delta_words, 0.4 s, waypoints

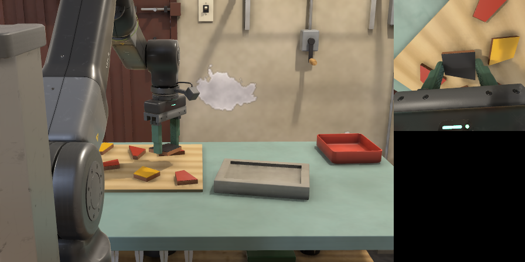R -78 377 1178, 0 100 0, -57 0 -82, 57. Base. Camera 436, 0 28 96, 100 1 0

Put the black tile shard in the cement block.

R right 107 up 18 near 61 cw 27 close 6 B500500500
